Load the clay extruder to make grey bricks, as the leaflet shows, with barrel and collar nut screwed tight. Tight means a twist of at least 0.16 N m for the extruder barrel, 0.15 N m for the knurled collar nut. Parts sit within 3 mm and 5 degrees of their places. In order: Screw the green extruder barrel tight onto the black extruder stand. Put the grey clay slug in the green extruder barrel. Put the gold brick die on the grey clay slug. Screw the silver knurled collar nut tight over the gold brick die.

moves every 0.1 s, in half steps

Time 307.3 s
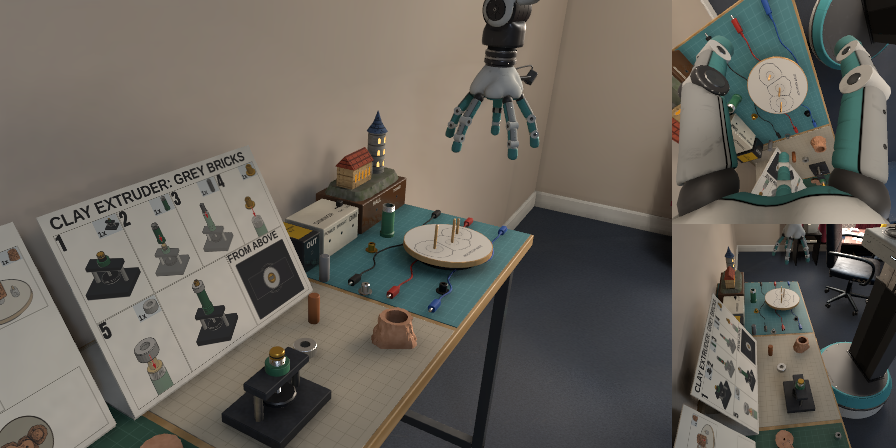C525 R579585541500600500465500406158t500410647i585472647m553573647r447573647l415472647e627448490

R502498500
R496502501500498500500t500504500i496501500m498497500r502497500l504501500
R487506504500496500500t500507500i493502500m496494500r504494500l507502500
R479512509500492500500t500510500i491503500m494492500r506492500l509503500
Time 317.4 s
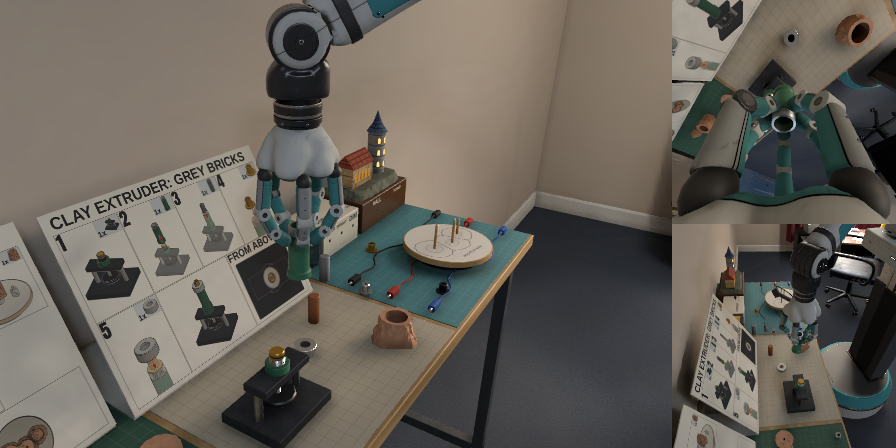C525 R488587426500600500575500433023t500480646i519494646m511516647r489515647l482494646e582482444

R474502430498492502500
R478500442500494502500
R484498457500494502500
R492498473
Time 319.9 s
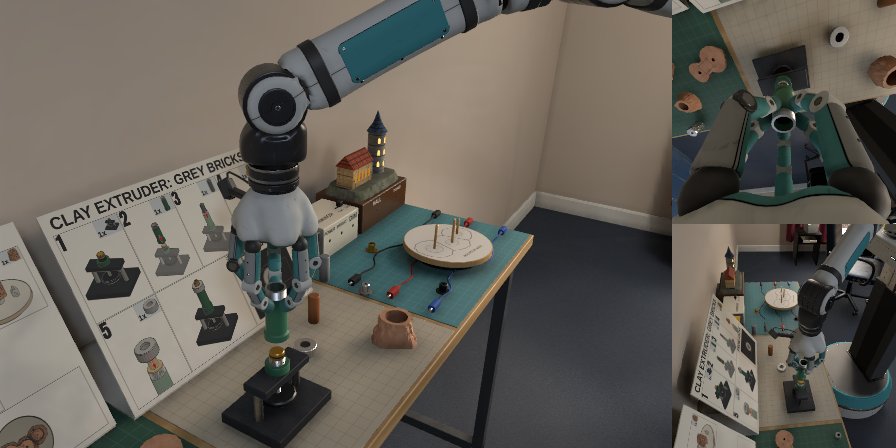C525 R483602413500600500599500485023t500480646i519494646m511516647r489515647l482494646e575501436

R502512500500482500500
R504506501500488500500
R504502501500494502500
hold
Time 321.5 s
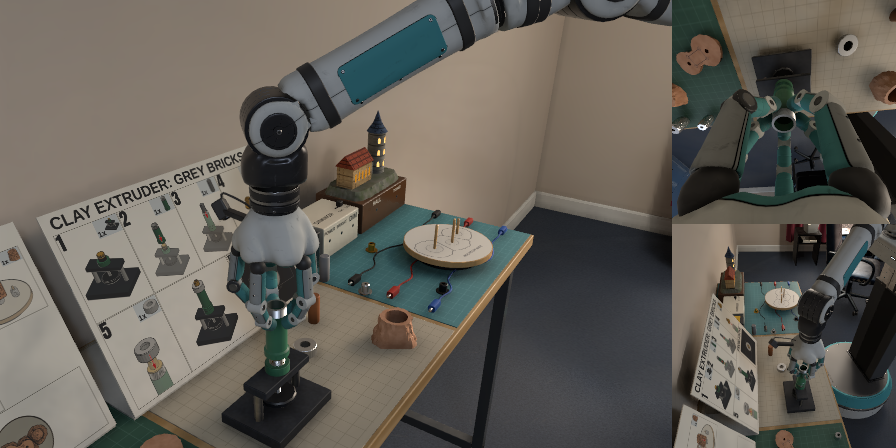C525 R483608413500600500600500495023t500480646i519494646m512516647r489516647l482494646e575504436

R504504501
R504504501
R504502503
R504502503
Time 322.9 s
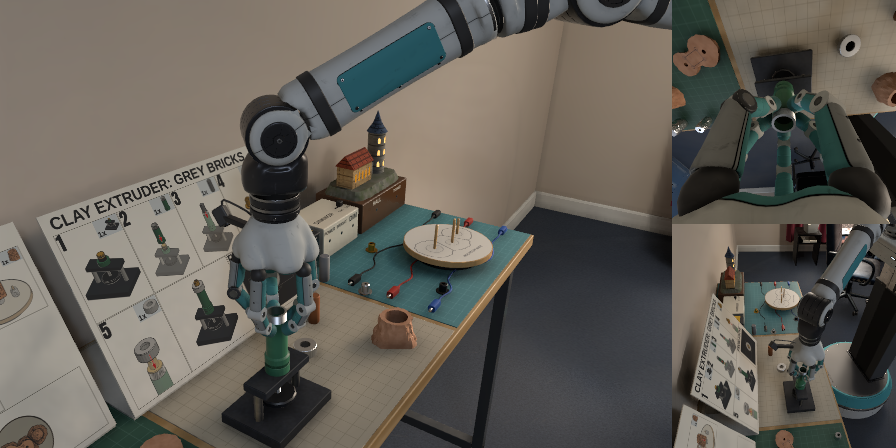C525 R483610413500600500600500495023t500480646i519494646m511516647r489515647l482494646e574506436

R504496501500508500500
R504498501500516500500
R504498501500526500500
R504498501498536500500
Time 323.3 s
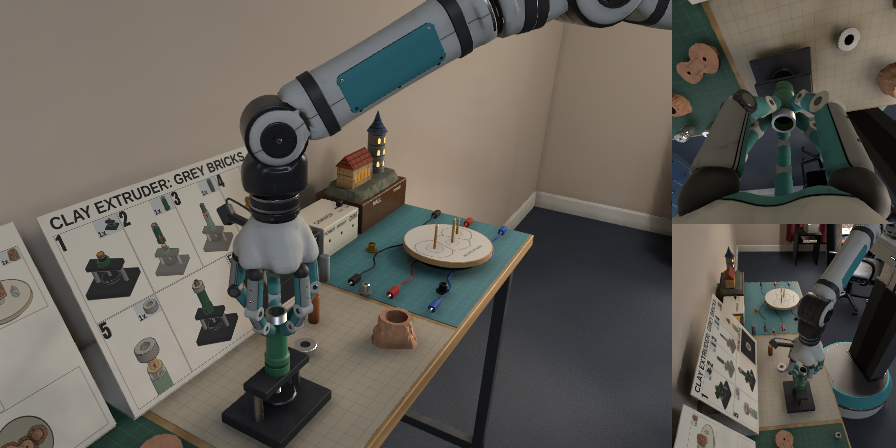C525 R483610413500600501599500484023t500480646i519494646m511516647r489515647l482494646e574506436

R504500501498552500500
R504498501500566500500
R504498501500580500500
R504498501500588500500
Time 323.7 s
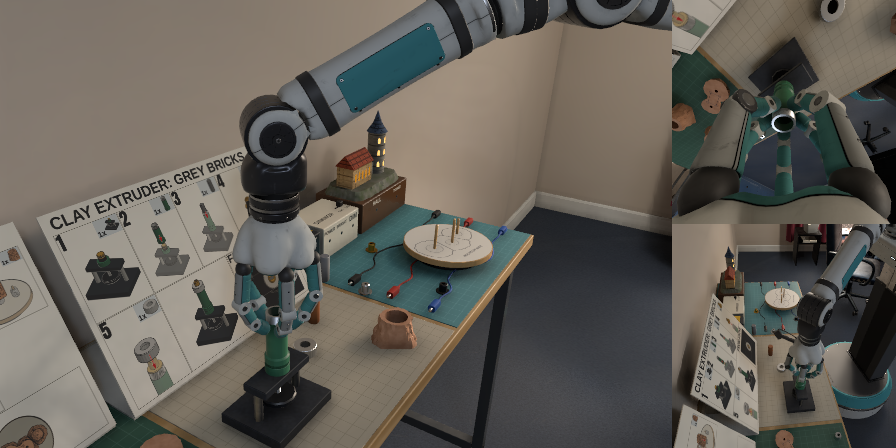C525 R483610413500600500579500439022t500480646i519494646m511516647r489515647l482494646e574506436

R504498501500590500500
R504498501500590500500l522506487
R504498501500592500500
R504498501500590500500
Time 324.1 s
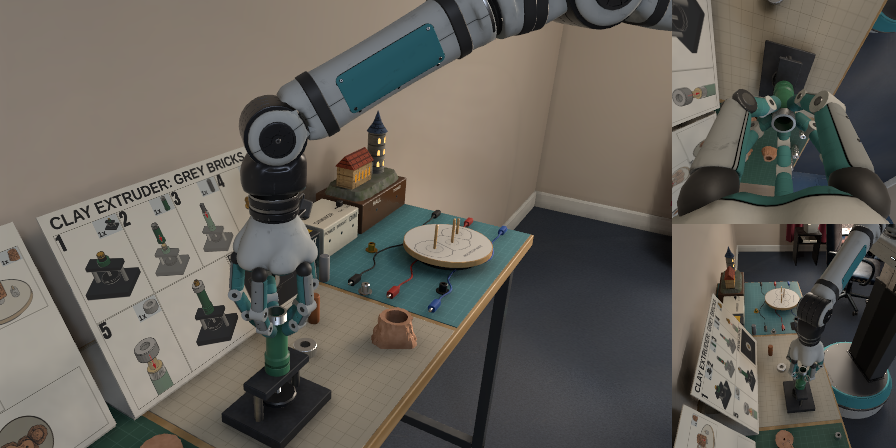C525 R483610413500600500522500402022t500480646i519494646m511516647r489515647l482494646e574506436

R504498501500582500500
R504498501500568500500
R504498501500540500500
hold
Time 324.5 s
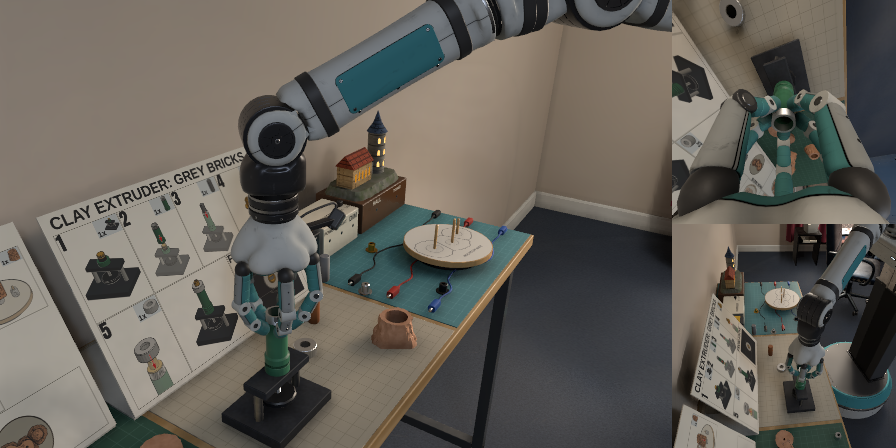C525 R483610413500600500474500404022t500480646i519494646m511516647r488515647l482494646e574507436

hold
hold
R504498501500516500500t499516491l522507486
R504500501500534500500
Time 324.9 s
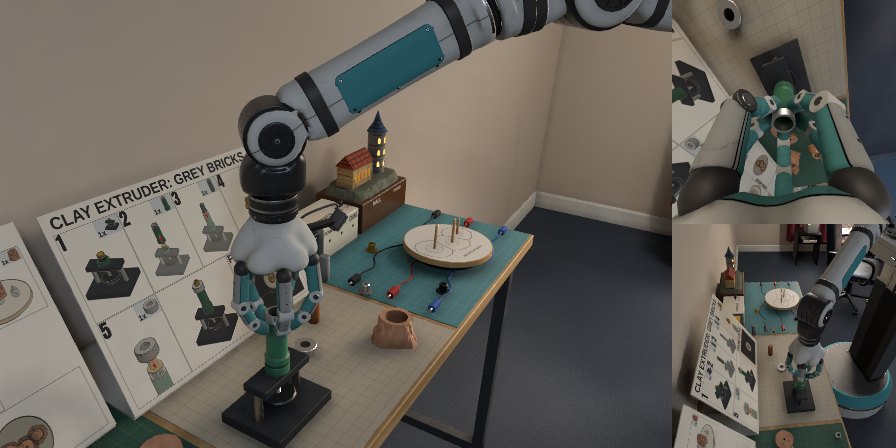C525 R483610413500600501468501405022t500480646i519494646m511516647r488515647l482494646e574507436

R504500501500554502500
R506500501500572502500
R506500501500580500500
R506498501498580500500
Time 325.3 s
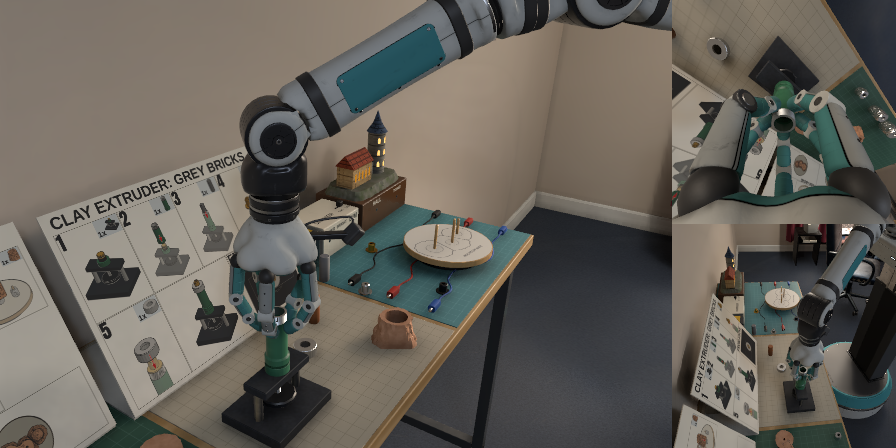C525 R483610413500600501426500432023t500480646i519494646m511516647r488515647l482494646e574506435

R506498501498582500500
R506498501500582500500
R506498501500582500500
R506500501500582500500t499515491i481505489m489483488r512481487
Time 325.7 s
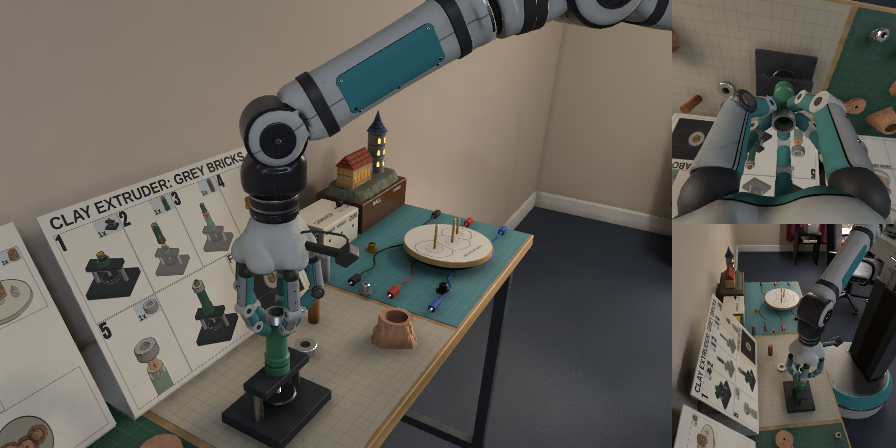C525 R483610413500600500401500488023t500481646i519494646m511516647r488515647l482494646e574506436

R504500501500580500500
R504500501500580500500
R506500501500582500500
R506500501498576500500
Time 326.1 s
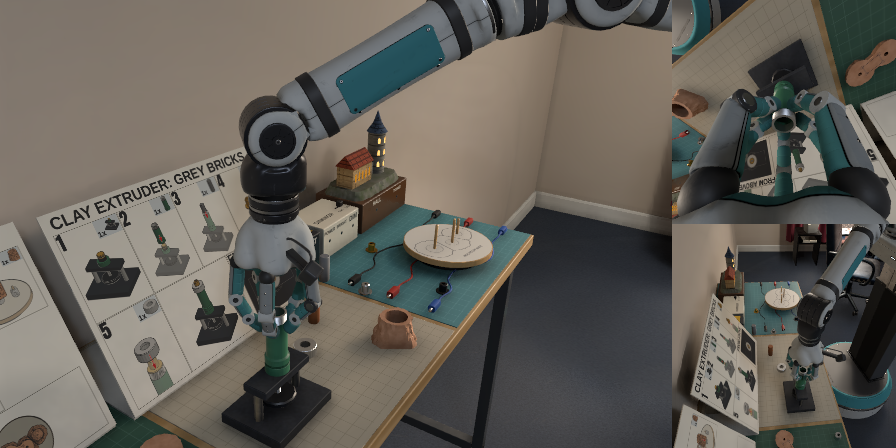C525 R483611413500600501412499548023t500481646i519494646m512516647r489516647l482494646e574507435

R506498501498546500500
R506498501500516500500
hold
hold
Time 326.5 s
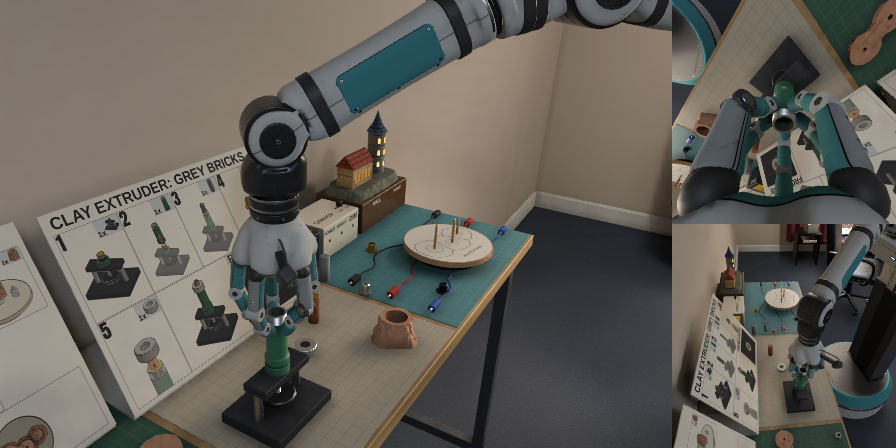C525 R483611413500600501424499565023t500481646i519494646m512516647r489516647l482494646e574506436

R504500501500514500500
R504500499500534500500
R504500499500554500500t499515492m487483489r512481487
R504502501498570500500
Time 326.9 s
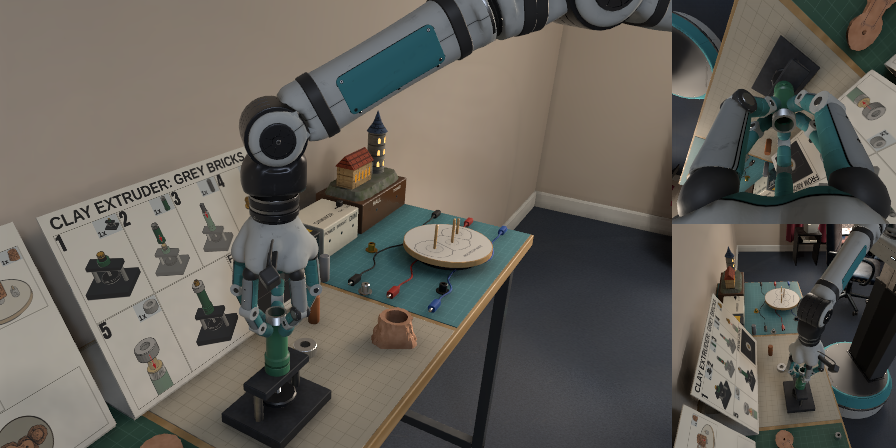C525 R483611413500600501437499578023t500481646i519494646m512516647r489516647l482494646e574507435

R504502501498578500500
R504502501500582500500
R504502499500582500500
R506502499500580500500
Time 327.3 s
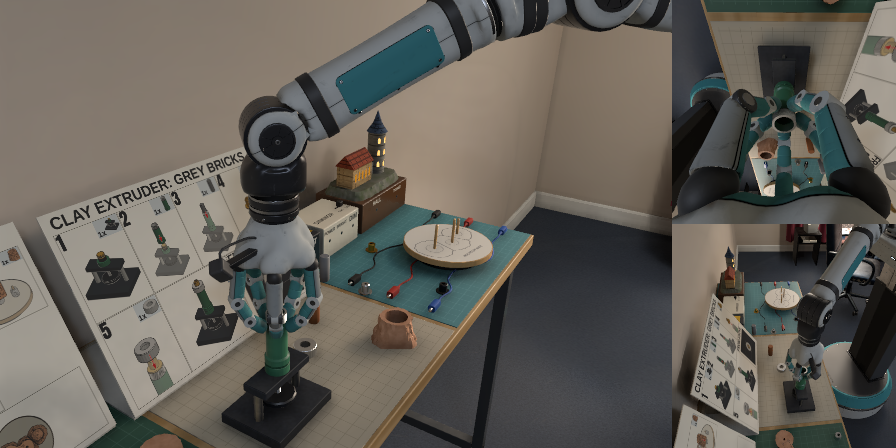C525 R483611413500600501492499600023t500481646i519494646m512516647r489516647l482494646e574507436

R506502501500580500500
R504500501500580500500
R504500501500580502500
R504500501500582502500
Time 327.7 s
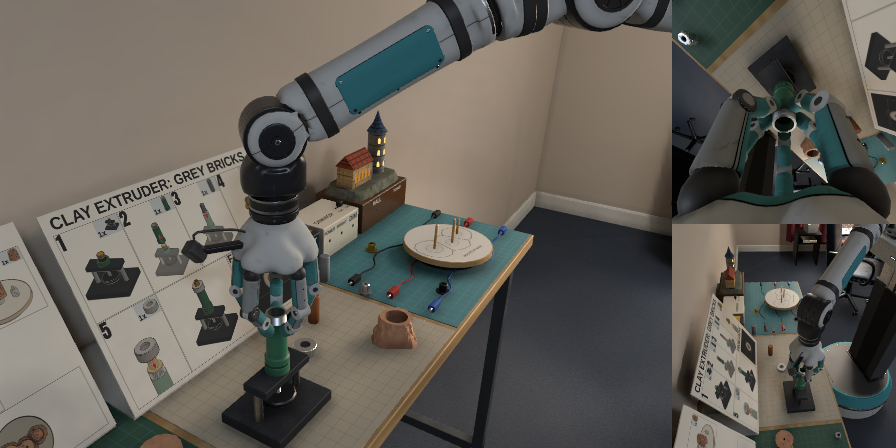C525 R483611413500600501557499582023t500481646i519494646m512516647r489516647l482494646e574507435

R504500501498582500500
R504500501498574500500
R504500501500546500500
hold
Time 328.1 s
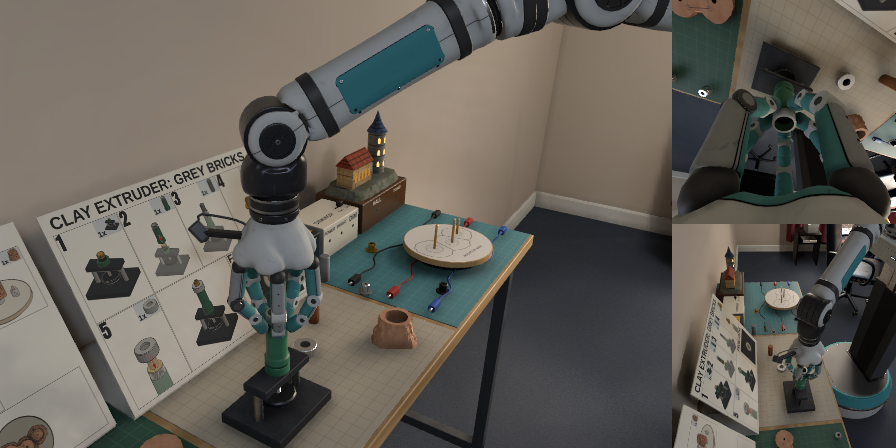C525 R483611413500600500590500543023t500481646i519494646m512516647r489516647l482494646e574507436

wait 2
Rt499508496i490503495m493491495r506489494l512503494
Rt500501500i499500500m500499500r500499500l501500500
Rt500499500i501500500m500501500r500501500l499500500
Rm500501500r500501500
Rt500500499i500500499r499500499l499500499
Rt500499499i500500499m500501499r499500499
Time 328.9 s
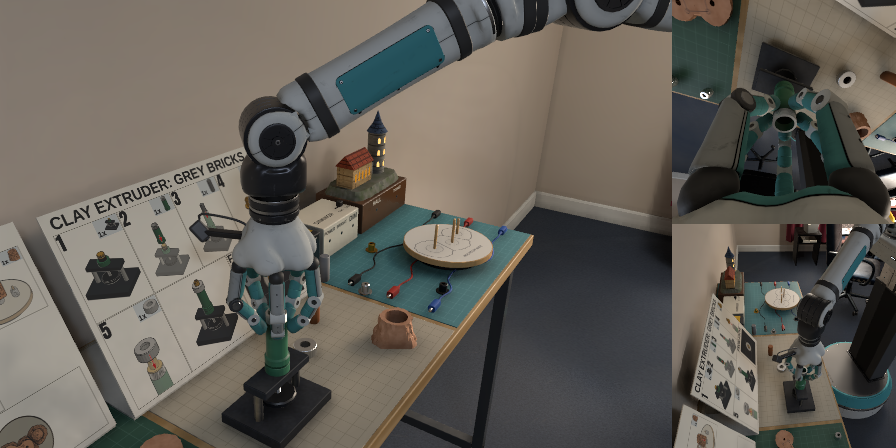C525 R483611413500600500590500543027t500479646i521493647m513517648r489518647l480494646e574507436

Rt500495500i504498500m503504499r496504500l495498500
Rt500492500i506498500m505506499r494507500l494498500
Rt500494500i506498500m504505499r496505500
Rt500498500i503499500m502502500l497499501
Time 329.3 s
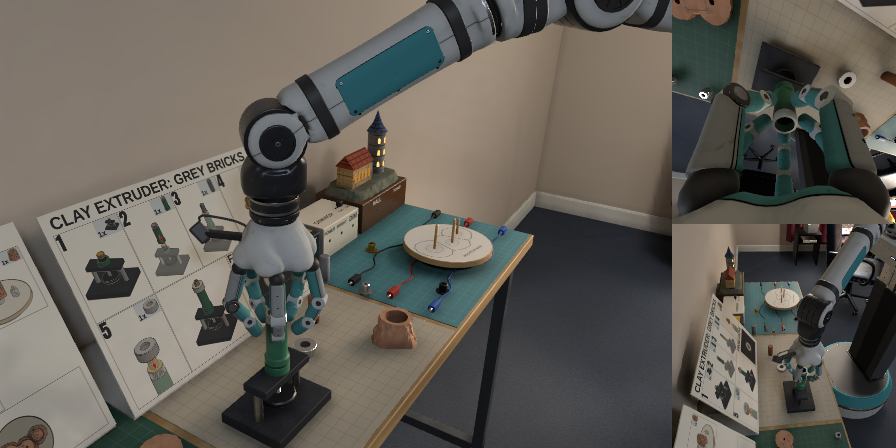C525 R483611412500600500590500543038t500472646i525492646m516521646r485522647l476492646e574507436

hold
Ri499500500m499500500
R504498503500478500500m499500500
R502498502500436500500
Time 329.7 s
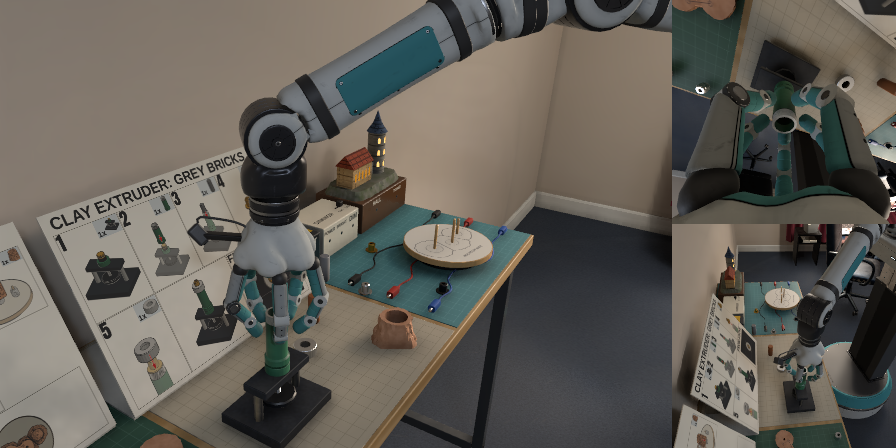C525 R483611413500600500584499555040t500472646i526491646m516523646r484523647l474492647e574507436

R502498500500408500500
R504498501500400500500
R504496501500400500500
R504496503500400500500
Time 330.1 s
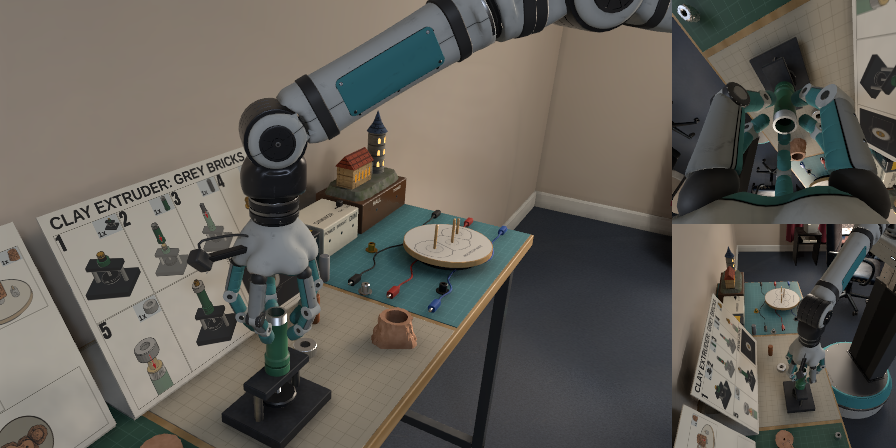C525 R483611412500600501532499595040t500472646i526491646m516523646r484523647l474492647e574507435

R504496503498398500500
R504498503498398500500
R504498501500400500500
R504496501500400500500
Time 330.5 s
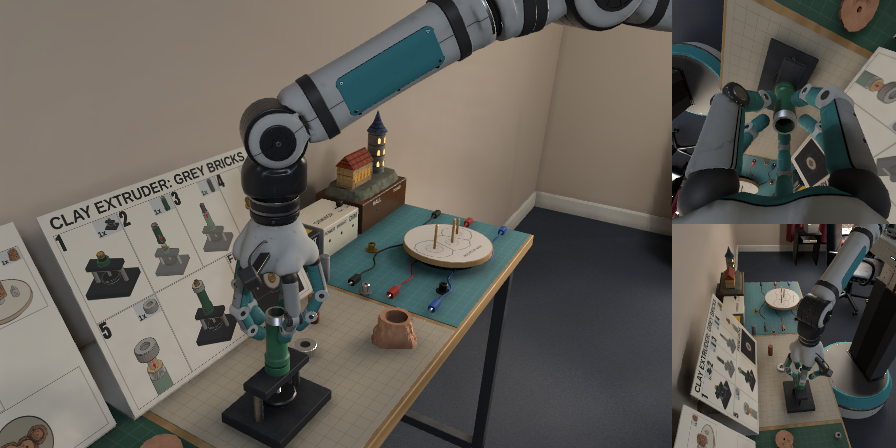C525 R483611413500600500449500586040t500472646i526491646m516523646r484523647l474492647e574507436

R504496501500398500500
R504498501500398500500
R504498501500400500500
R502496500500400500500
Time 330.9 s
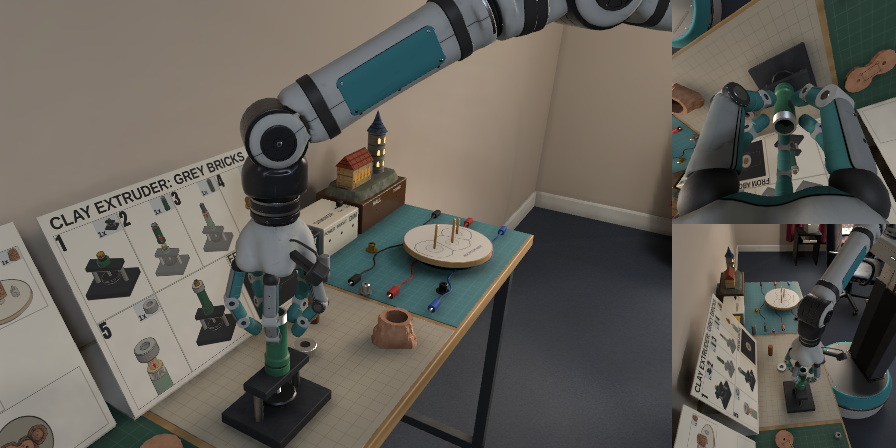C525 R483611412500600500403500525040t500472646i526491646m516523646r484523647l474492647e574507435

R502496502500400500500
R504498503500398500500
R504498503500398500500
R502496500500400500500
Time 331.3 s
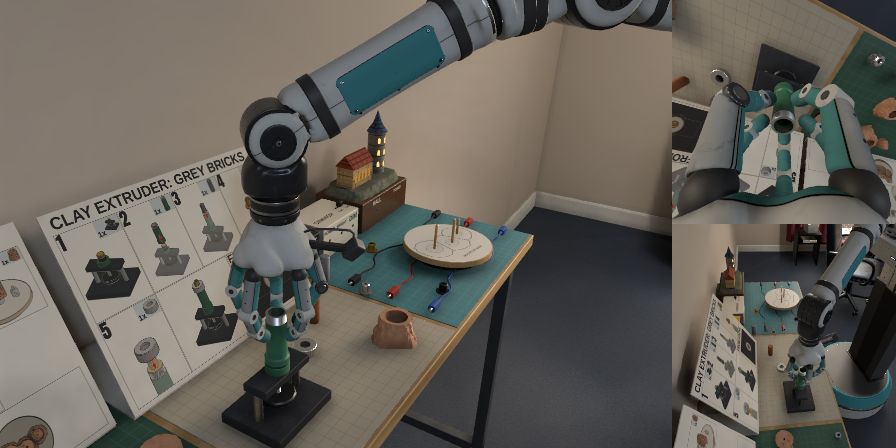C525 R483611413500600500413500451040t500472646i526491646m516523646r484523647l474492647e574507436

R504496501500400500500
R504498501500398500500
R504498503500398500500
R504498503500400500500
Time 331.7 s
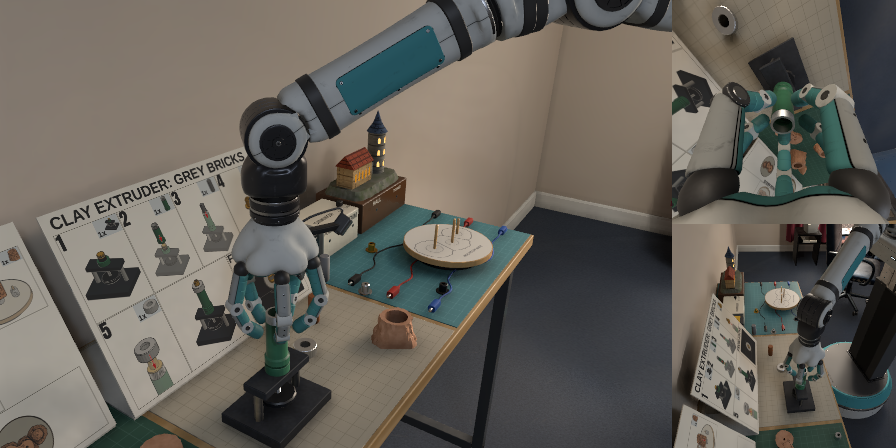C525 R483611413500600500472500404040t500472646i526491646m516523646r484523647l474492647e574507436

R504498503500400500500
R504496501500400500500
R504496501500400500500
R502496500500398500500
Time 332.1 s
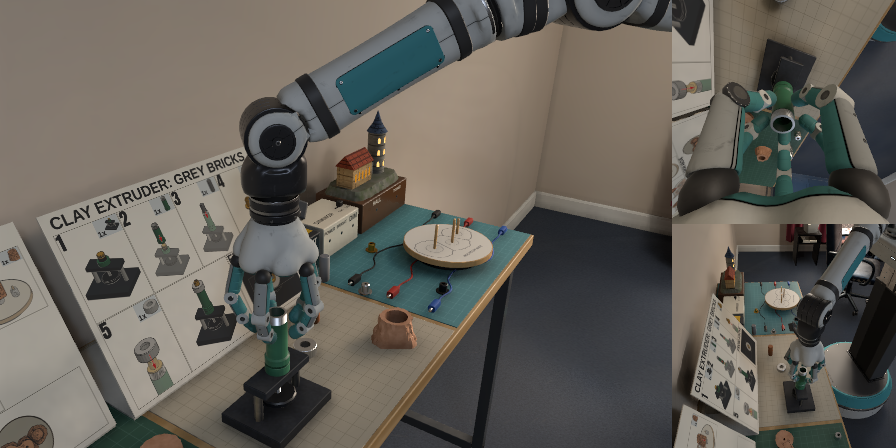C525 R483611413500600500547500412040t500472646i526491646m516523646r484523647l474492647e574507436

R502498502500398500500
R504498503500400500500
R504496501500400502500
R504496501500398502500
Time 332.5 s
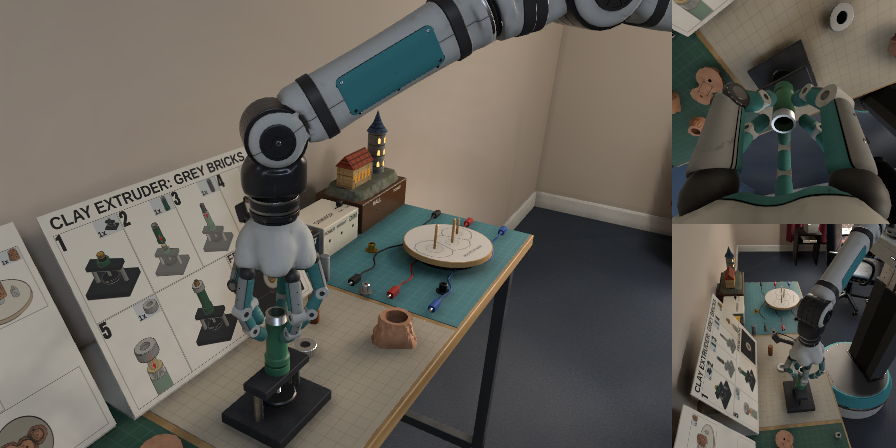C525 R483611412500600500595500470040t500472646i526491646m516523646r484523647l474492647e574507436

R504496501500422500500
R502498502500464500500
hold
R504498503500500500500
hold
Rt500502500i498501500m499498500r502497500l504501500
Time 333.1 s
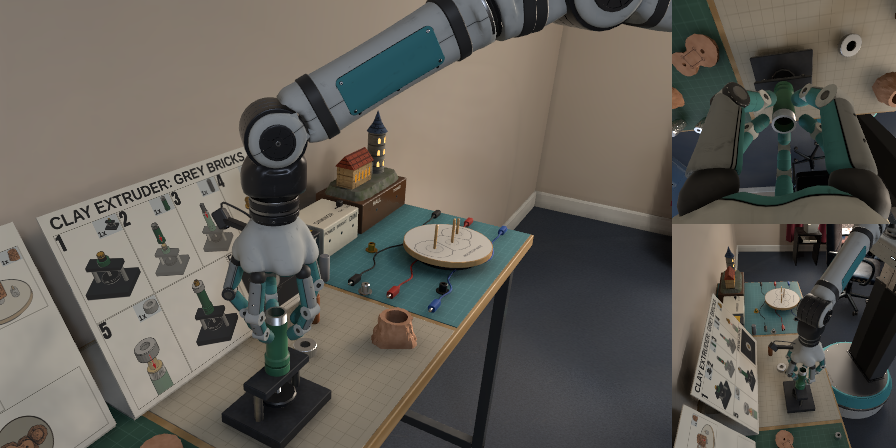C525 R483611413500600500600500495040t500472646i526491646m516523646r484523647l474492647e574507436

Rt500504500i496502500m498496500r503496500l505501500
Rm498496500l505502499
Rt500504500i496501500m497496500r503496500l506502499
Rt500504500i496501500m497496500r503496500l505502500
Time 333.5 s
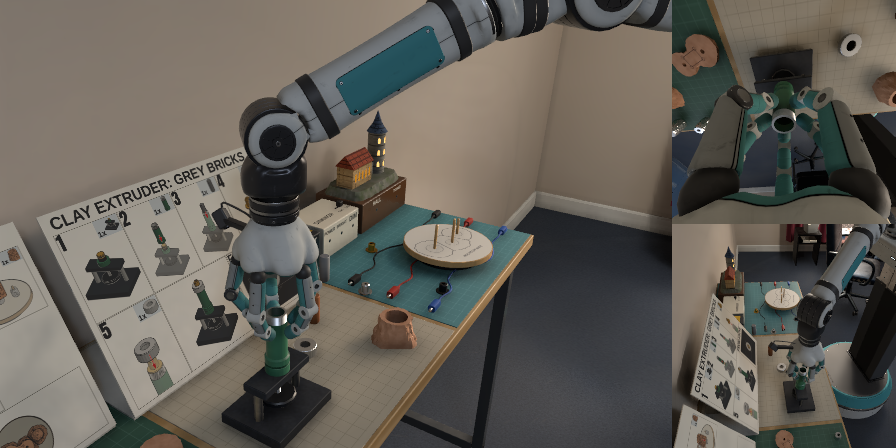C525 R483611413500600500600500495031t500476646i523493646m514519646r486519647l479493646e574507436

Rt500504500i496501500m497496500r503496500l504501500
Rt500504500i496501500m497496500r503496500l499500500
Rt500501500i499500499m499499499r501499499l502501499
Rt500505497i491503495m494493495r505492495l511503495
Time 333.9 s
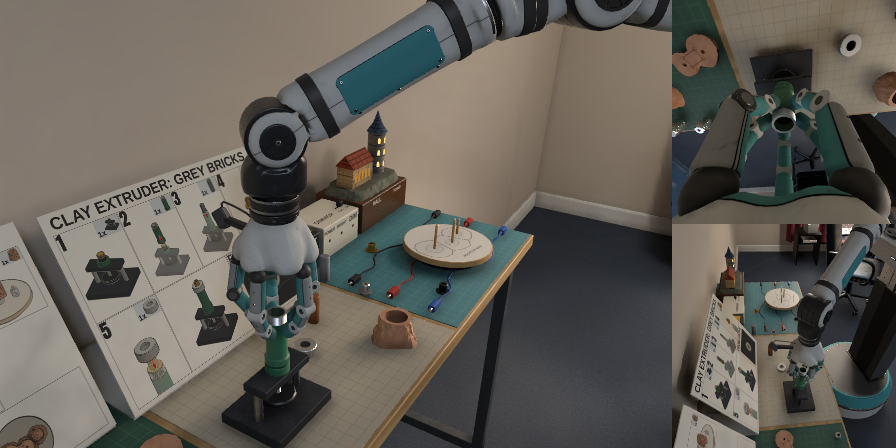C525 R483611413500600500600500495026t500478647i521493647m512517647r488517647l480494647e574507436

Rt500511494i484505491m490486490r510486490l519506490
Rt500515492i480507488m488483488r512483488l522507487
hold
hold
Ri480506489
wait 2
R504496501500514500500
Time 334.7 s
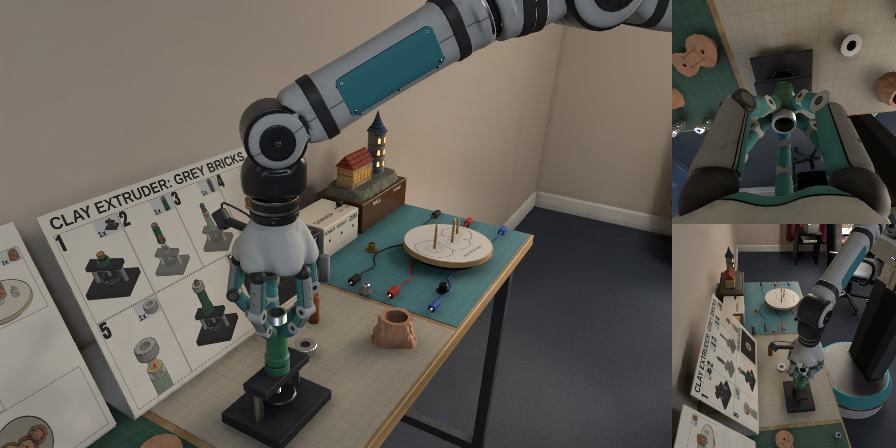C525 R483611413500600500600500495023t500480646i519494646m511516646r489515646l482494646e574507436

R504498501500534500500
R504498501500560500500
R504498501500580500500
R504498501500590500500
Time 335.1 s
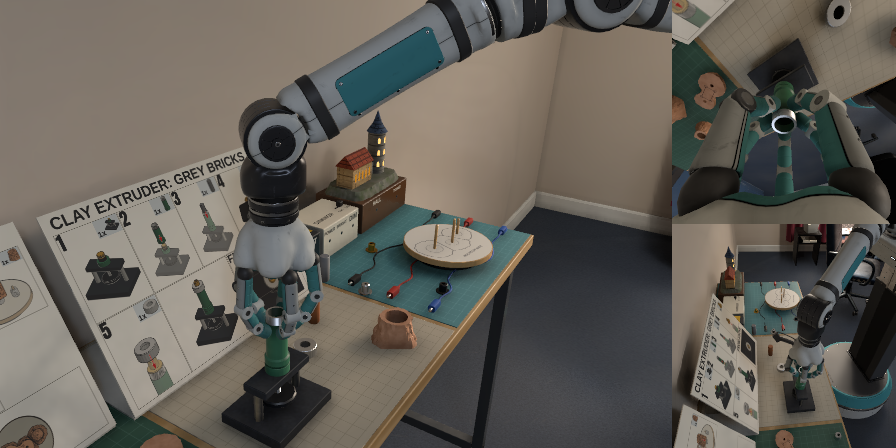C525 R483611412500600500585500447023t500480646i519493646m512515646r490515646l482495646e574507436

R504498501500592500500
R506498503500592500500
R506498503500590500500
R506498503500590500500r510483489l521505488
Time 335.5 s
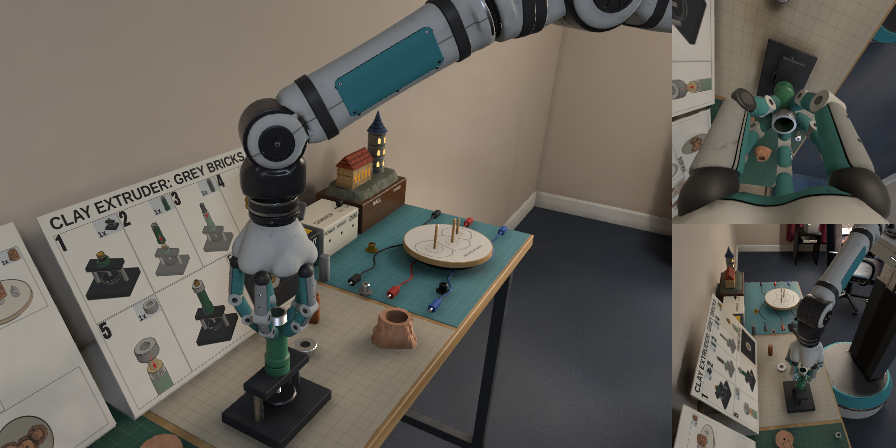C525 R483611413500600500531500405023t500480646i519493646m512515646r490515646l482495646e574507436

R506498503500592500500
R506498501500592500500
R506498501500592500500
R506498501500592500500
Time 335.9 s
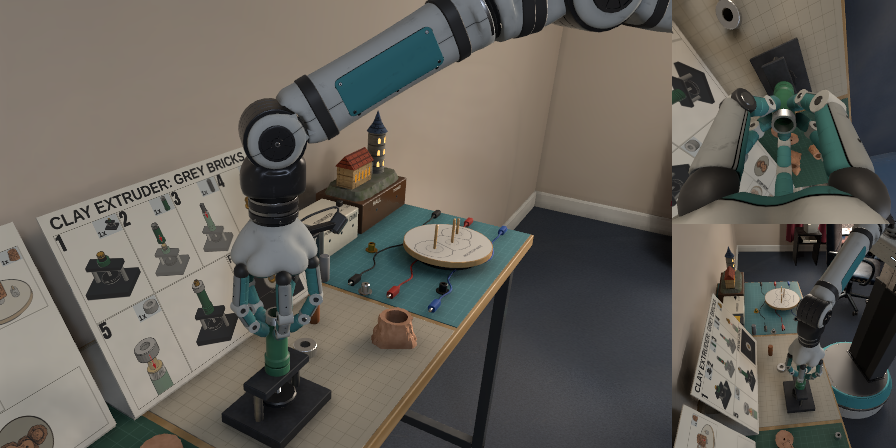C525 R483611413500600500462500408023t500480646i519494646m511516646r489515646l482494646e574507436

R506498501500592500500
R506498501500590500500
R506498501500590500500
R506498501500592500500
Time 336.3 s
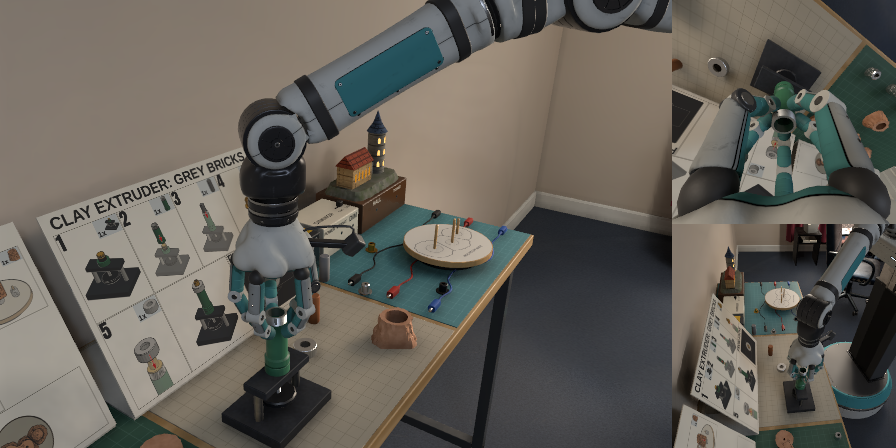C525 R483611413500600501412500453023t500480646i519494646m511516646r489515646l482494646e574507436

R506496501500586500500
R506496499500552500500
R506496499498518500500
hold
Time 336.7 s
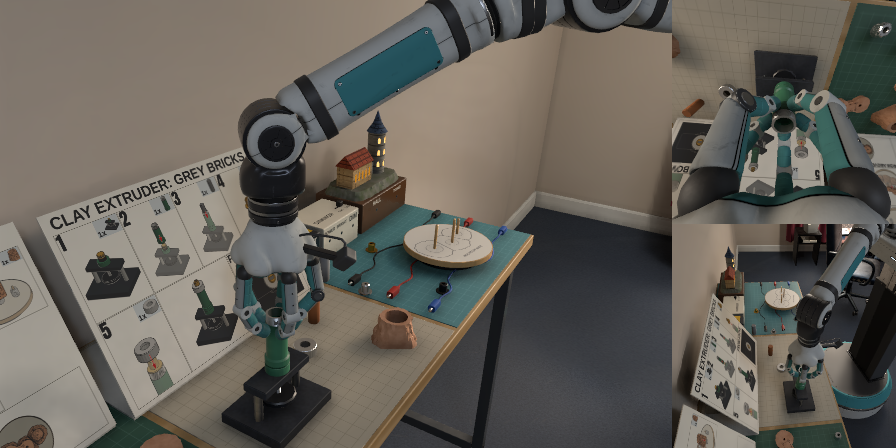C525 R483611413500600500401500485023t500480646i519494646m511516646r489515646l482495646e574507436

Ri481506489m490483489l522505487
R506496499500500500500
R506498499500514500500
R506498499500532500500
R506498499500554500500
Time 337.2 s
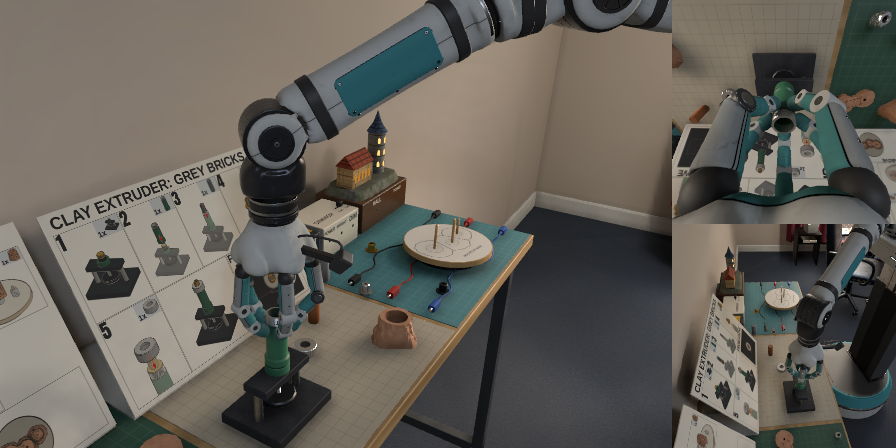C525 R483611413500600500400500497023t500480646i519494646m511516646r489515646l482494646e574507436

R506498499500574500500
R506498499500582500500
R506498499500584502500
R504498499500584502500
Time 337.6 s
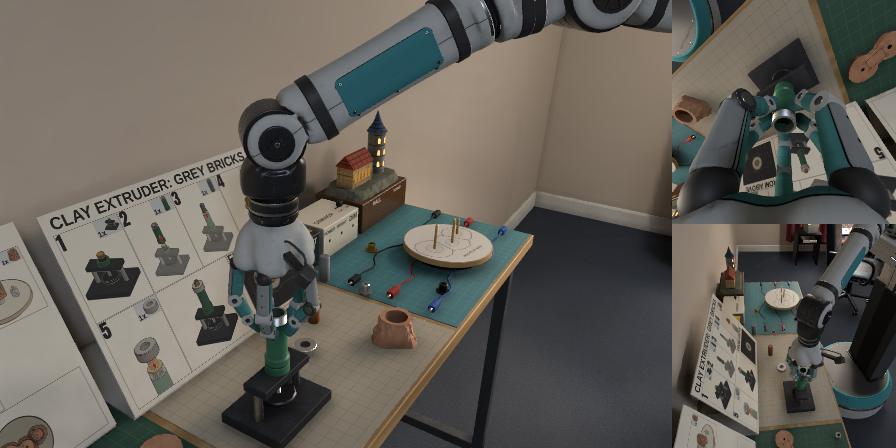C525 R483611413500600501416499554023t500480646i519494646m511516646r489516646l482495646e574507436

R504498499500584500500
R504496499498586500500
R504496499498580500500
R504496499500548500500
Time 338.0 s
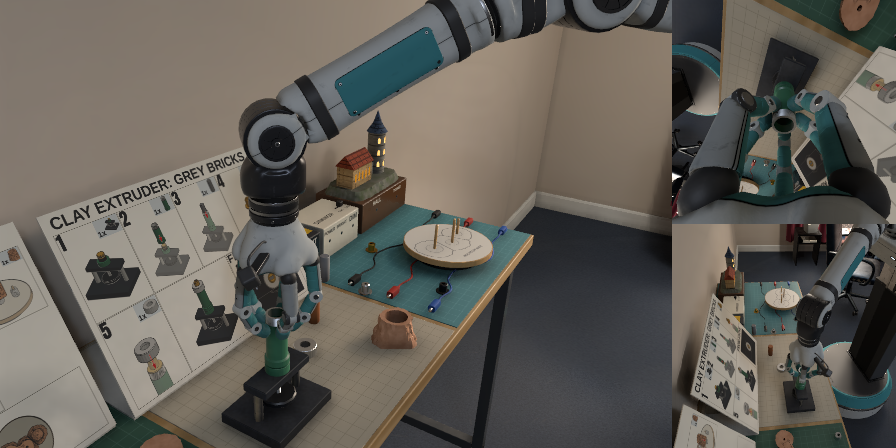C525 R483611413501600500464500593023t500480646i519494646m511516646r489516646l482495646e574507436

R504496499500516502500t500514492r509482488l522504487
hold
hold
R504496499500514500500
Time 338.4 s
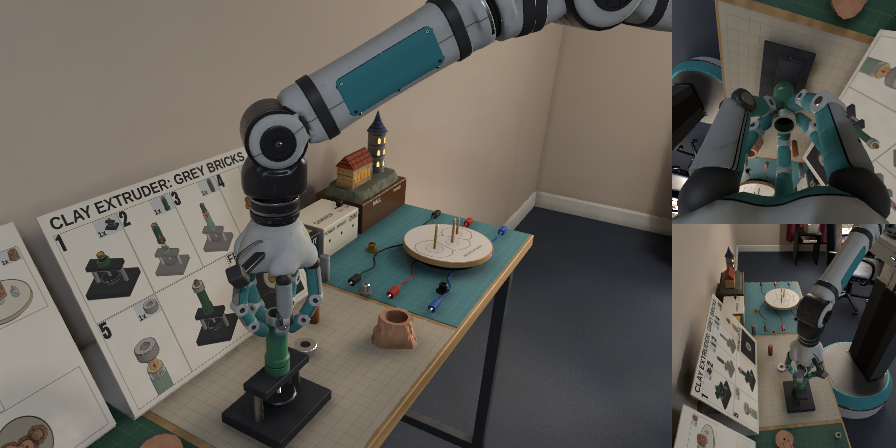C525 R483611413500600500471500596023t500480646i519494646m511516646r489515646l482494646e574507436

R502498498500534500500
R502498498500556500500
R504496499500574500500
R504498499500582502500
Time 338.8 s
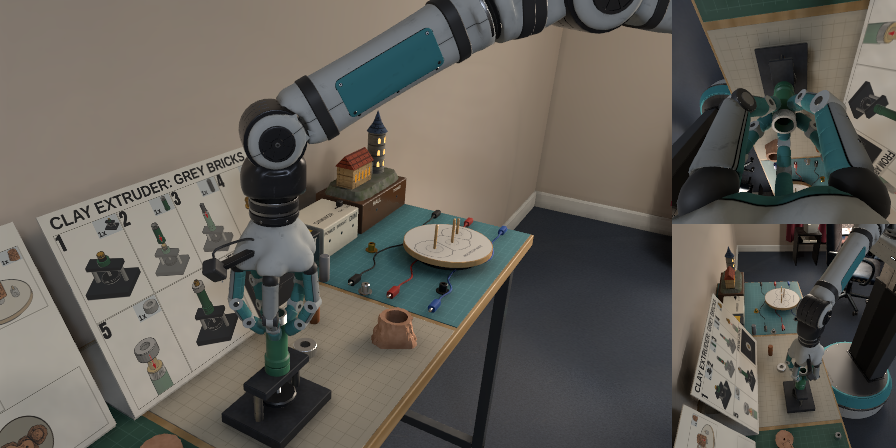C525 R483611413500600501511499599023t500480646i519494646m511516646r489515646l482494646e574507436

R502498498500584502500
R502496500500584500500
R502496500500584500500
R504498501500584502500
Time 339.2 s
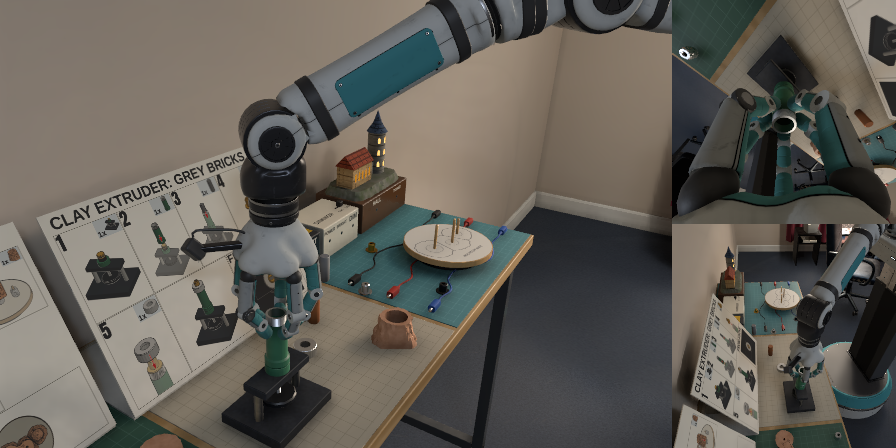C525 R483612413501600501568499573023t500480646i519494646m511516646r489515646l482494646e574508436

R504496501500578502500
R504496501500550500500
hold
hold
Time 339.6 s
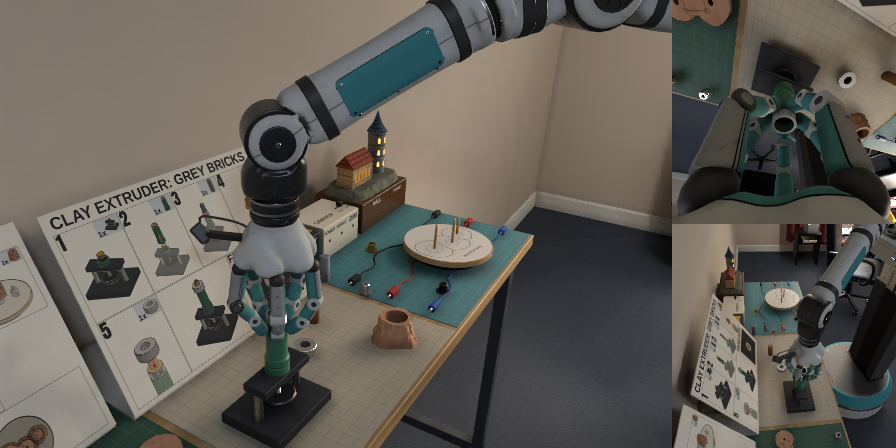C525 R483612413500600500591500542023t500480646i519494646m512516646r489515646l482494646e574507436

hold
Rt500507496i490503495m495491495r505491495l511503494
Rt500501500i499500500m500499500r501500500l501500500
Rt500499500i501500500m500501500r500501500l499500500
Rm500501500r499500500
Rt500500499i500500499m500500499r499500499l500500499
Rt500499499i500500499m501500499r499500499l499500499
Rt500495500i504499500m503504500r497504500l495498500
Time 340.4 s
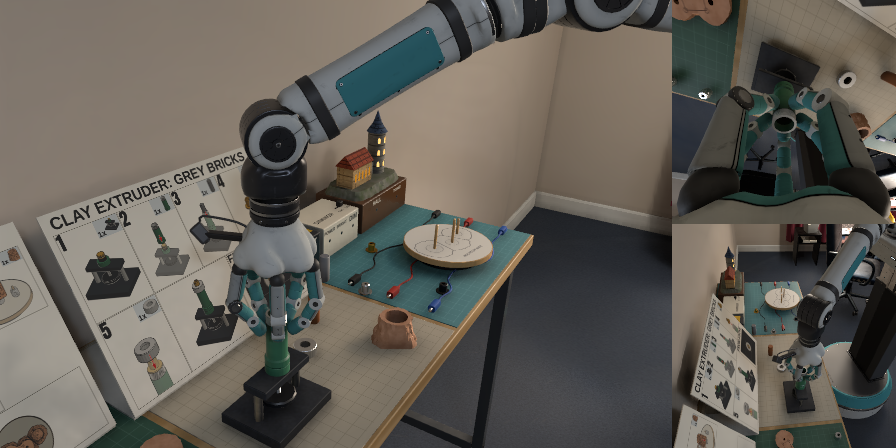C525 R483611413500600500590500543027t500477646i522493646m513517646r488517646l480493646e574507436

Rt500493500i506498500m504506500r496506500l492497500
Rt500496500m503505500l494498500
Rt500499500i502499500l497499500
hold
hold
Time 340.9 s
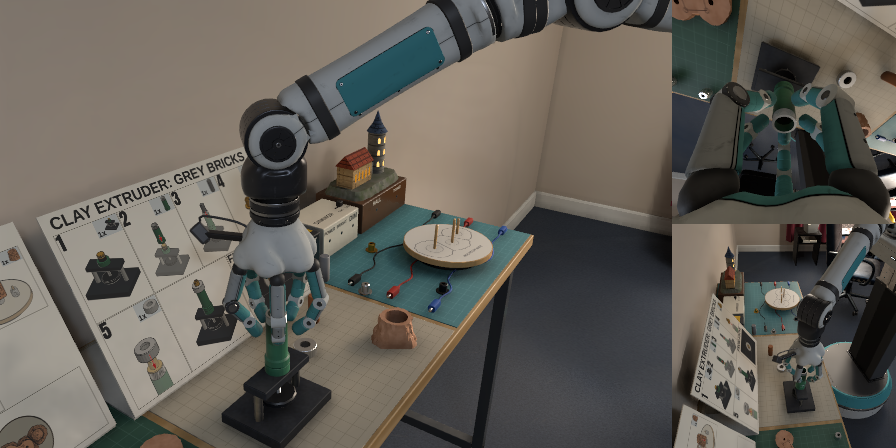C525 R483611413500600500590500543040t500472646i527491646m517523646r484523646l473491646e574507436

R502498500500478500500
R502498500500436500500
R504496501500408500500
R504496503500400500500
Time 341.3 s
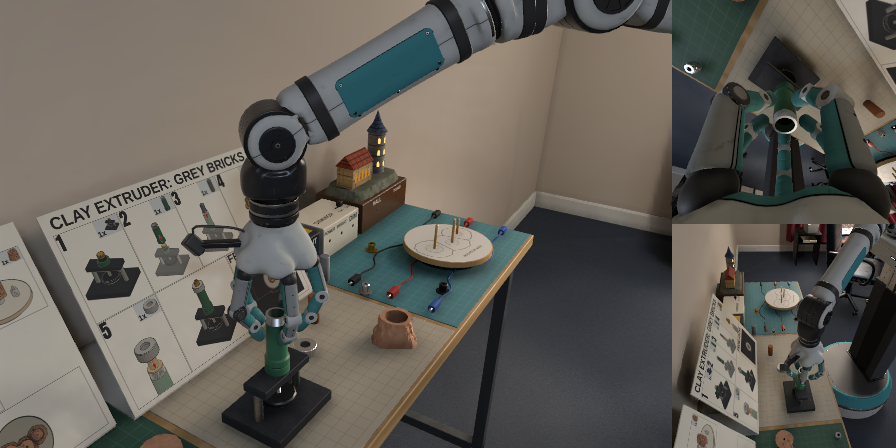C525 R483611412500600501566499575040t500472646i527491646m517523646r484523646l473491646e574507435

R504498503500398500500
R504500503498398500500
R504498503498400500500
R502496502500400500500
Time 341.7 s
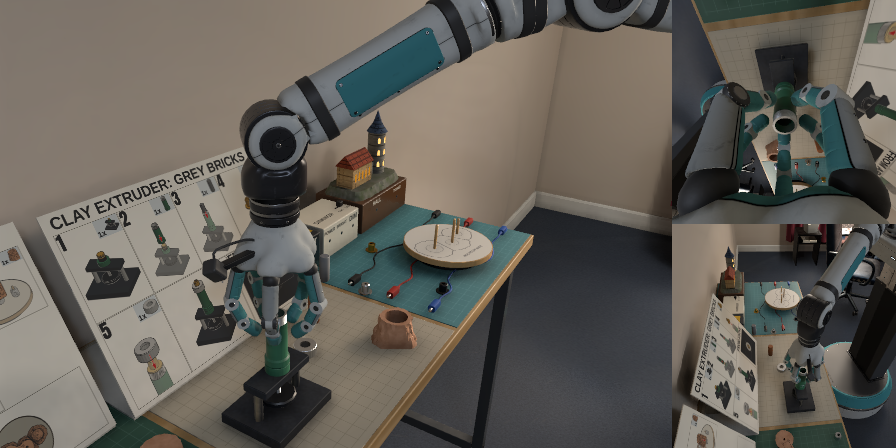C525 R483612413500600500494500600040t500472646i527491646m517523646r484523646l473491646e574507436

R502496500500400500500
R504498501500398500500
R504498501500398500500
R504496501500400500500
